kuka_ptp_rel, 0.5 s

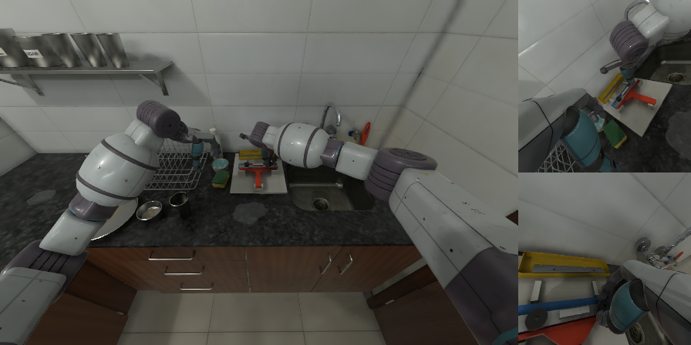R joints 93 20 -87 73 40 -84 93, 888 -55 75, 0 2 -100, 82 -57 -1, 17, tips 21 40 153, 34 78 154, 9 77 154. L joints 60 38 -27 110 49 -88 14, 726 206 214, 0 1 -100, -91 41 0, 86, tips 21 -5 153, 30 -111 155, 6 -112 154. Torso joints 508. Base. Head 0 42. Camera 180 0 645, 74 0 -67, 0 -100 0

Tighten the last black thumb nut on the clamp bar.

R: PTP_REL {A1 -0.83, A2 -4.63, A3 2.41, A4 -6.60, A5 0.00, A6 -9.22, A7 11.05}
R: GRIP(18.7)
R: SET_thumb({thumb_x -1.4, thumb_y -12.9, thumb_z 3.2})
R: SET_index({index_x 1.1, index_y 6.8, index_z 1.1})
R: SET_middle({middle_x 0.4, middle_y 6.4, middle_z 2.1})
L: PTP_REL {A1 0.03, A2 -0.01, A3 -0.03, A4 0.07, A5 -0.03, A6 -0.06, A7 0.06}
L: GRIP(86.4)
